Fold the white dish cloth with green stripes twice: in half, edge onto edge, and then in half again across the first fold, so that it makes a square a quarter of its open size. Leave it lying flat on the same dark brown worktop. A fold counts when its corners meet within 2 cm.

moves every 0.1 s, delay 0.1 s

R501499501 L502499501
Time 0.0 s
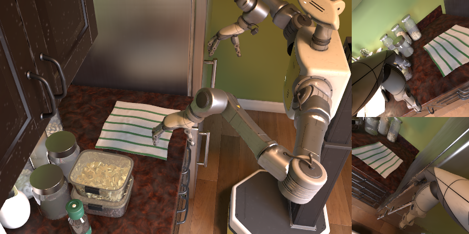C543 R554728597500600500401500514104t509490633i525612635m507613635r489613631e572670679 L502735476500600500599500486104t509510633i525388635m507387635r489387631e588703410

Ri499500500m500498500
Ri497500500m499479498r500489501
R502500501i494500500m498453484r499455493
Ri493500499m500441458r499437468
Rm501458454r500446443
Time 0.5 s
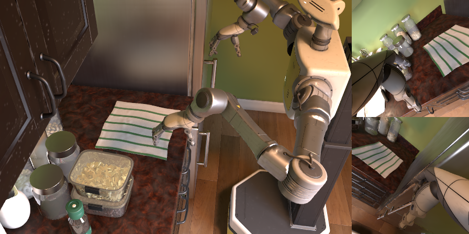C543 R554728597500600500401500514088t509490633i520612635m505577627r488583630e572670679 L502735476500600500599500486104t509510633i525388635m507387635r489387631e588703410

Rm502482466r501475449
Rr501494476
Rm500498493r501499493
Rm500500495r501500497
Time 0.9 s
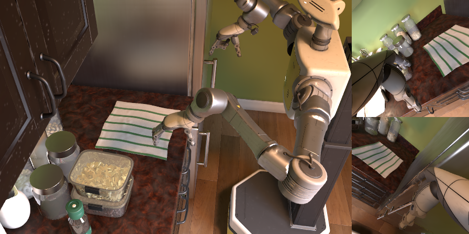C543 R554728597500600500401500514074t509490633i517612634m507547585r489543575e572670679 L502735476500600500599500486104t509510633i525388635m507387635r489387631e588703410

hold
Rt500503501i499493502r500501498 L501499501t500499500i500501500m500501500r500501500
R502500499497502499500t501507501i499490502 L500500504500502500500t501495501i500505501m500505500r500505500
R504500498494505498500t502510501i500487501 L499503508500505500500t501492501i500508501m500508500r500508500
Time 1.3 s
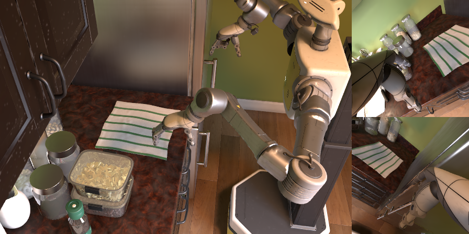C543 R554728597500600500401500514071t509491633i516609635m507547580r489543572e572670679 L501735477500600500599500486104t509509633i525389635m507388635r489387631e588703410

R505500496490507497500t502511500i500488500 L497506514500508500500t502490500i500510500m500510500r500510500
R506501494487509496500t501509500i500490500 L496508518500511501500t502490500i500510500m500511500r500511500
R507502493485511496500t502509500i500491500 L494510523500514501500t502491500i500509500m500511500r500511500
R508502493485511495500t502509500i500496500 L493513527500517500500t502491500i500510500m500511500r500511500
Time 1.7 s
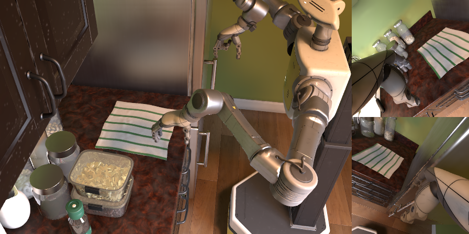C543 R556729594504599486403507523052t511503634i516595636m507547580r489544571e573673681 L500738481500600500597500475083t511498634i525400636m506399635r489398631e584708411

R507501493485511495500t502509500i500496500 L492514529500518500500t502490500i500510500m500511500r500511500
R506500494485511495500t501503500i500496500 L492514529500518500500t502489500i500510500m500511500r500511500
R506499494486511494500t500507499i501489499m500500499r500500499 L492514528500518500500t502490500i500510500m500511500r500511500
R505499494486511493500t500498500i500500499m500499500r500499500 L492513529501518501500t501491500i500505500m500505500r500505500
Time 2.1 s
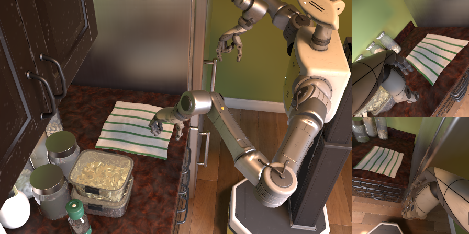C543 R559729589507592462410523538039t512513634i516587636m507547580r489544571e574677684 L495745495501600500585499448055t513485634i525413636m506414635r489414631e574717416

R505499494486512493500t500501500i500501500r500499500 L493513529501517501500t500498500i500505500m500505500r500504500
R505499494486512494500t500501500m500500501r500500501 L492514528500517501500t500498500i500503500m500502500r500502500
R504498494487512494500 L492514529500518500500m500501500
R504498495487512493500i500499500e507507508 L492514529501518500500t501490498i500507498m500503499
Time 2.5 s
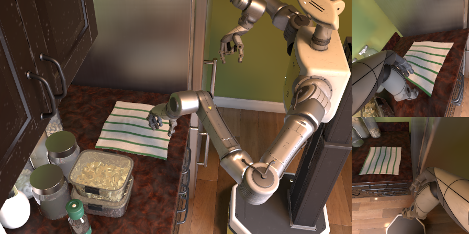C543 R560728586507582443421540546036t513515634i516587635m507547580r489543572e576681687 L491751507500600500569500427044t514480634i525420636m506420635r489419631e564725423

R503497496487512492500e508507508 L492514528501518500500t500499500i500501500m500501500
R504496496487512492500e507508508 L493514528500518501500t500500501i500499500
R503496496487512492500e507508507 L492513528500518501500t499503501
R503497495488511492500 L492514529501517500500m500499500
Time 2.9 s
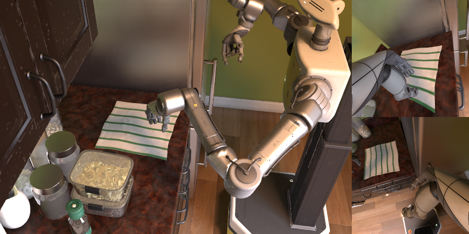C543 R561727583505570429434555551035t513516634i516586635m507547581r489543572e579683690 L487757517500600500549500413039t514477634i525422635m506421635r489420631e554731432

R503497495488511492500 L492514529501517500500
R503496496488512492500 L492514528500518501500
R502495497488512492500 L492513528500518501500
R502495498489512491500 L493513528500517500500
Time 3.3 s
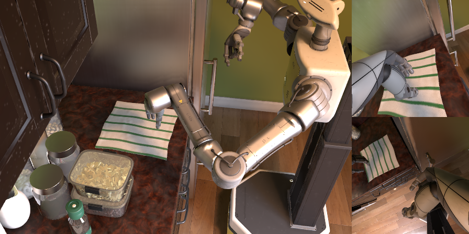C543 R561725580498555416453573549034t513516634i516586635m507547581r489543572e581686693 L482765531500600500521500402041t514477634i525421635m506421635r489420631e545735443

R502495498489512491500 L493511525500515501500
R501495497489512491500 L495510520500513501500
R501495496489512490500 L496507515501510500500
R501495497489511491500 L497504510500507500500
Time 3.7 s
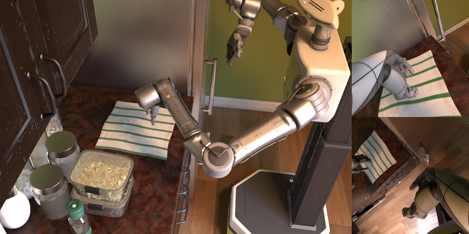C543 R561722579489541410473586543034t513516634i516586635m507547581r489543572e583688695 L479770541500600500499500400041t514477634i525421635m506421635r489420631e538738455

R502497498493507494500 L499502505
R502498499497503498500 L501500502500501501500
hold
hold
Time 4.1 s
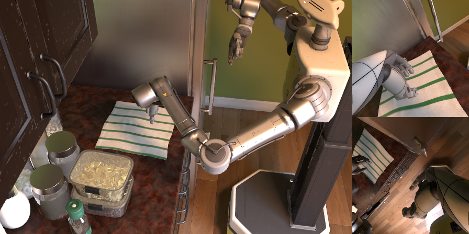C543 R561721578483535408483591537034t513516634i516586635m507547581r489543572e585689697 L478771543500600500494500400041t514477634i525421635m506421635r489420631e536738459

hold
hold
R502499500
L502499499
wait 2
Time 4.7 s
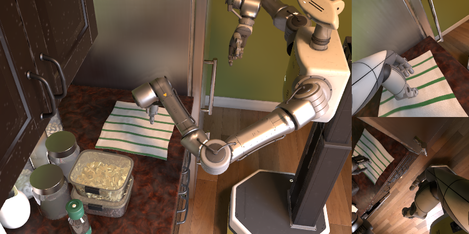C543 R561721578483535408483591537034t513516634i516586635m507547581r489543572e585689697 L478771543500600500495500400041t514477634i525421635m506421635r489420631e536738459

hold
R501498499498502498500 L501502500
R501497499496505495500 L501505501
R501496499493509492500 L502510501
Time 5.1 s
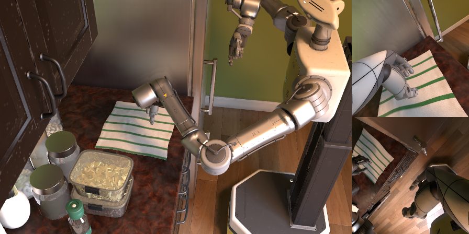C543 R561721578482534408484592537034t513516634i516586635m507547581r489543572e585689697 L479771543500600500495500400041t514477634i525421635m506421635r489420631e536738459

R501495499491511491500 L502513501
R500495499490512490500 L502514501
R500495499489511489500 L501514501
R499496498489511489500 L501515501
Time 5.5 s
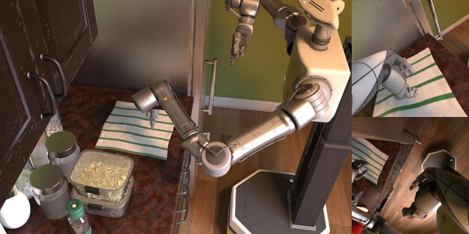C543 R560719578472526408502596526034t513516634i516586635m507547581r489543572e587690698 L479777543500600500495500400041t514477634i525421635m506421635r489420631e537741459

R498497497489511490500 L502514501
R498498495490509490500e503504503 L502513500
R499498495491507491500e502505503 L501511499
R499498495492506493500 L501509499
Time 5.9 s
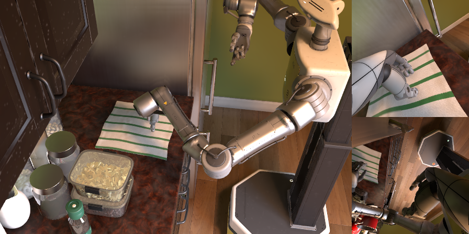C543 R559717576460516410523597507034t513516634i516586635m507547581r489543572e589692700 L479784544500600500495500400041t514477634i525421635m506421635r489420631e538744460

R499499496493505495500 L501507500
R500500497495504496500 L501505500
R500499498497503497500 L501503500
L501501499
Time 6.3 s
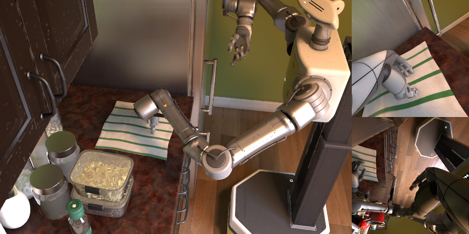C543 R558717575455512411530595498034t513516634i516586635m507547581r489543572e590694700 L479787544500600500495500400041t514477634i525421635m506421635r489420631e539746460

hold
R501500499
hold
Lt500501500
L501502499
L501503500
Li500501500
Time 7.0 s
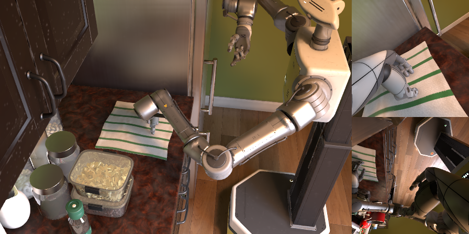C543 R558717575454511412531595496034t513516634i516586635m507547581r489543572e589694700 L479787544500600501495501400041t514478634i525421635m506421635r489420631e539746460

L501503499
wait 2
R499499497495504495500 L506503498
R497499494490508490500 L511503498
R497499494488509488500 L517503497i501500500
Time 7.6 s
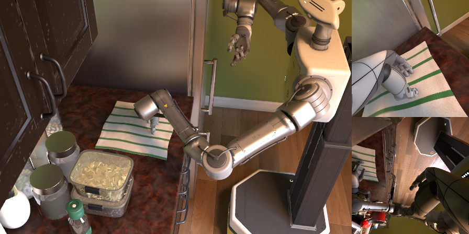C543 R557716575454511412531595495034t513516634i516586635m507547581r489543572e589695700 L479787544500600501495501400041t514478634i525421635m506421635r489420631e539747460

R497499495488509488500 L522503496500499499500i501499500
R497498495488508488500 L524503496
R497498495488508488500 L524503496m500500501
R497499495489508488500 L524503497
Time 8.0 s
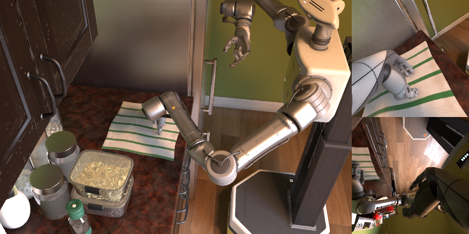C543 R555716573444506418546585475034t513516634i516586635m507547581r489543572e589698701 L486787543500600500496500400041t514478634i525421635m506421635r489420631e542748455

R497499495489508488500 L524503497i500499501
R497499496488508487500 L524503496500499499500
R497499497488507487500 L524503496
R497499497489507487500 L520503497
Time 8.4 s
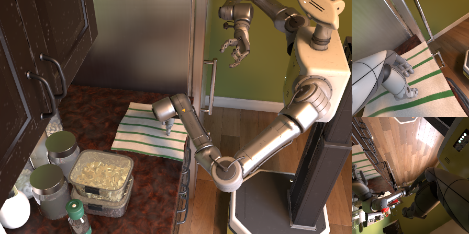C543 R553716571435504424557569455034t513516634i516586635m507547581r489543572e589701701 L495787542499600501496501400040t514478634i525421635m506421635r489420631e547750449

R496499497489507487500 L515502498i500499500
R496499497488507487500 L509494499t500499501m501499500
R497499498488507487500 L503485499
R497499498488506487500 L496475501m500499500
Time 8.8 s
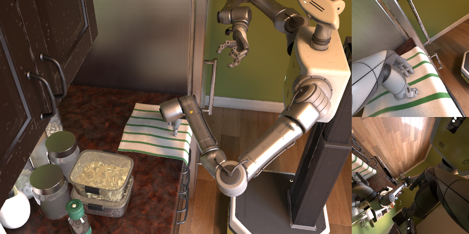C543 R551715570428506431563548439034t513516634i516586635m507547581r489543572e589704702 L502787541500600501497501400041t514478634i525421636m506421636r489420631e549750446

R498499499488506487500 L490472502t500500499m499500500
R497499499488506487500 L478479504500502500500i500501500
R497499499488506487500 L467488505500504500500
R496499499488506487500 L461494506500505500500
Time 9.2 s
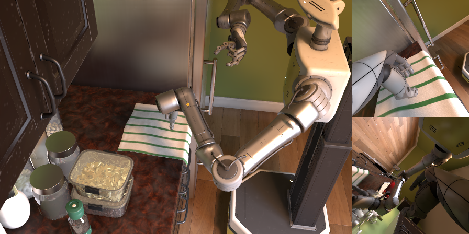C543 R548715570423510437563520425034t513516634i516586635m507547581r489543572e590707702 L497776542500600501495501400041t514477634i525420636m506420636r489420631e545744449

R496499500488505487500 L460496507500504500500
R497498500488505487500 L460495507500504501500
R497499501488505487500 L461495507500504501500
R496499501488505487500 L460495506499504501500
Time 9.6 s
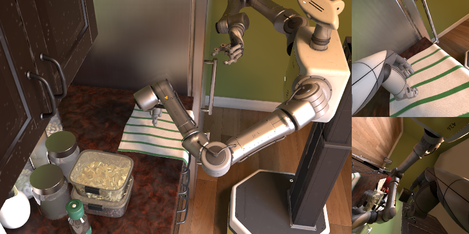C543 R546715571421516441558493419034t513516634i516586635m507547581r489543572e591709703 L479775544501600501489501401041t514478634i525421636m506420636r489420631e536740461

R496500500488505487500 L461495506499503501500
R496503497487505489500 L465495506500503502500
R497506493485505490500 L472497505500503502500
R498511488483504493500 L479497503
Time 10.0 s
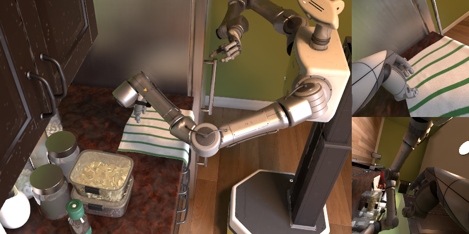C543 R543716571420522444548468419034t513516634i516586635m507547581r489543572e591715702 L463773547501600501483501401041t514478634i525421636m506420636r489420631e528734477

R499516484483504495500 L486497501499501501500
R500519483483505495500 L494498500
R500521484484507494500
R501524486486509493500
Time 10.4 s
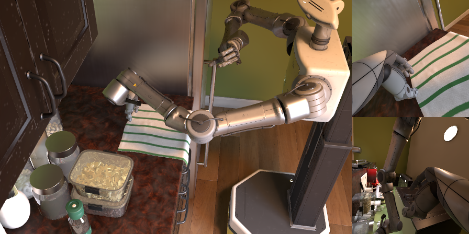C543 R542722566419516444539444427034t513516634i516586635m507547581r489543572e586735697 L456772548501600500481501402041t514478634i525421636m506420636r489420631e525729486

R502527488487511492500e496548476
R503530490489512491500e500548475
R503532491490512490500e504548473 L501500500
R501533489491513490500e507550468
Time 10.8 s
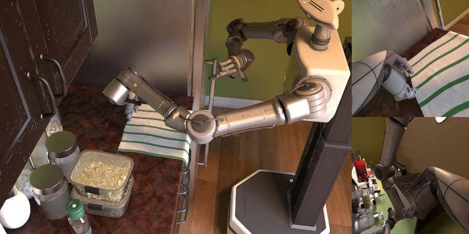C543 R542732561414516452523428434034t513516634i516586635m507547581r489543572e584756686 L456772548500600500481500402041t514478634i525421636m506420636r489420631e525730486

R499534485491514490500e508552461
R497534481490514491500e511551456
R495533479490513491500e514548453
R494533479490513491500e516544452
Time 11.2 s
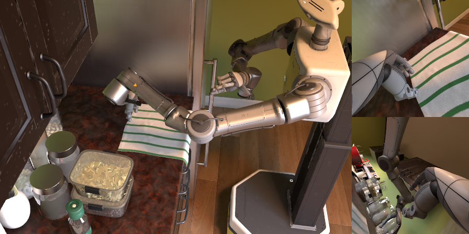C543 R541749556408525468497416445034t513516634i516586635m507547581r489543572e588778670 L456772548500600500481500402041t514478634i525421636m506420636r489420631e525730486

R493533479490514492500e517538451
R493533478490514492500e518533451
R493533478489513492500e519528451
R492532479489513491500e519524452
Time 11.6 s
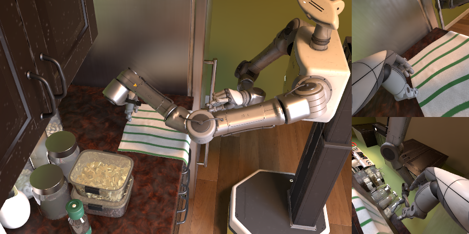C543 R537764547407533483476411461034t513516634i516586635m507547581r489543572e596795649 L456772548500600500481500402041t514478634i525421636m506420636r489420631e525730486

R492532479489513491500e518519452
R492532479490513491500e516515452
R492531480490513492500e515511453
R493527482491512493500e512507458
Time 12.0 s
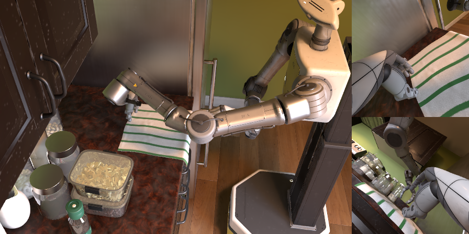C543 R534777539409541493461410480034t513516634i516586635m507547581r489543572e605804628 L456772548500600500481500402041t514478634i525421636m506420636r489420631e525730486

R494523485493509494500
R496517490494507495500
R498512494496505496500
R499505497
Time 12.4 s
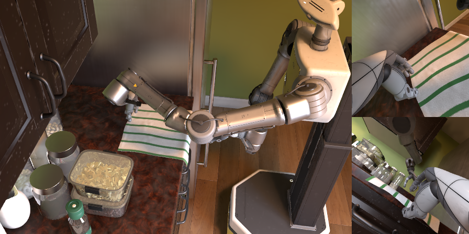C543 R531789532413550502450413498034t513516634i516586635m507547581r489543572e609806613 L456772548500600500481500402041t514478634i525421636m506420636r489420631e525730486

hold
R501500501
hold
hold
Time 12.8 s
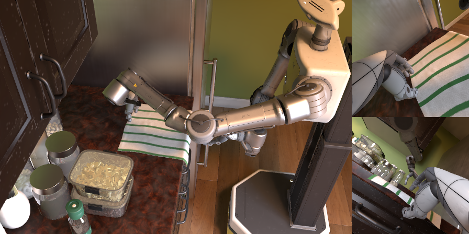C543 R530791531415552503448414501034t513516634i516586635m507547581r489543572e610806611 L456773548500600500481500402041t514478634i525421636m506420636r489420631e525730487

hold
R501499501499500500500 L502498501
R501499502
hold
hold
